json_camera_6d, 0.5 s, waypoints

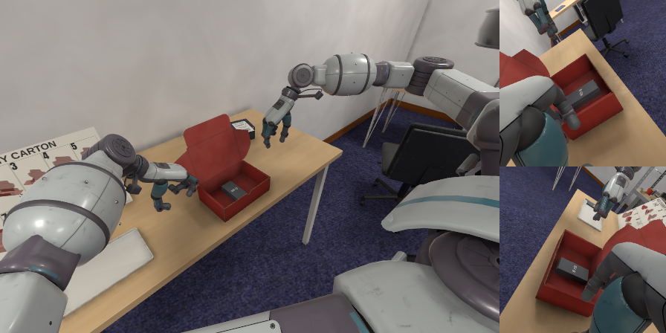R 100 -100 906, 0 78 62, -83 35 -44, 30, tips 22 23 153, 22 93 155, 9 54 93. L -221 107 721, 1 78 63, -71 45 -54, 34, tips 23 -21 139, 23 -96 141, 9 -54 92. Base. Camera 1480, -1 -78 -62
{"right": {"position": [0.100, -0.100, 0.906], "rotation": [0.559, 0.514, -0.650, -0.829, 0.349, -0.437], "gripper": 0.030, "thumb": [0.022, 0.023, 0.153], "index": [0.022, 0.093, 0.155], "middle": [0.009, 0.054, 0.093]}, "left": {"position": [-0.221, 0.107, 0.721], "rotation": [0.703, 0.440, -0.559, -0.711, 0.449, -0.541], "gripper": 0.034, "thumb": [0.023, -0.021, 0.139], "index": [0.023, -0.096, 0.141], "middle": [0.009, -0.054, 0.092]}, "base": [0.000, 0.000, 0.000]}

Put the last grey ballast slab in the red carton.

{"right": {"position": [0.100, -0.100, 0.906], "rotation": [0.560, 0.514, -0.650, -0.829, 0.350, -0.437], "gripper": 0.030, "thumb": [0.022, 0.023, 0.153], "index": [0.022, 0.093, 0.155], "middle": [0.009, 0.054, 0.092]}, "left": {"position": [-0.379, 0.204, 0.645], "rotation": [0.693, 0.449, -0.564, -0.721, 0.439, -0.536], "gripper": 0.034, "thumb": [0.023, -0.021, 0.139], "index": [0.023, -0.096, 0.140], "middle": [0.009, -0.054, 0.092]}, "base": [0.000, 0.000, 0.000]}
